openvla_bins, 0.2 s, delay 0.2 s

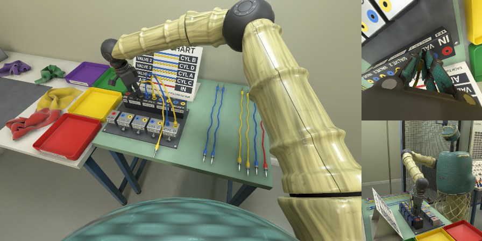R -221 -133 821, 16 57 80, -50 -65 57, 12. Camera 1455, 0 -65 -76

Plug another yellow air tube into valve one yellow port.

128 127 127 128 128 128 0
